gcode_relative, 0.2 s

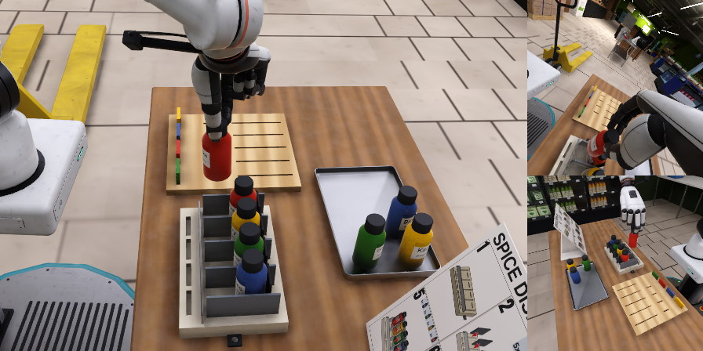R 496 -92 1116, 1 1 -100, 6 100 1, 25, tips 22 43 176, 34 90 178, 9 89 177, -14 61 79, -31 60 72. Base. Camera 534 -839 1644, 5 76 -65, 100 -1 6

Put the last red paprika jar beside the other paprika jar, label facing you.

G91 G1 X-7.7 Y-0.5 Z-21.0 A0.2 B0.0 C1.7 S10.3
